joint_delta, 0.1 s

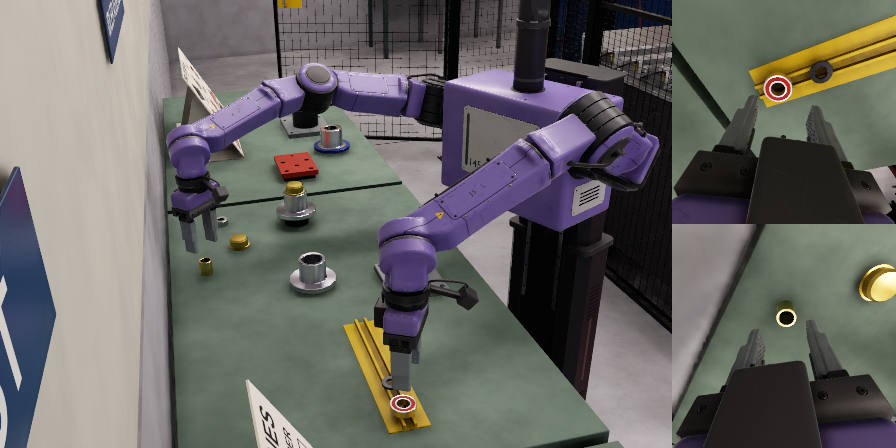R joints 107 30 51 48 94 94 -130, 656 -341 82, 0 0 -100, -94 -35 0, 50. L joints 124 19 25 68 -13 -77 -17, 620 261 85, -1 0 -100, -81 -58 0, 58. Torso joints 715. Base. Camera 1215 911 766, -53 -73 -44, -80 60 -4

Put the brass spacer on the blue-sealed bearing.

R499500500499500499500500 L490499500484499501493500 B500500500
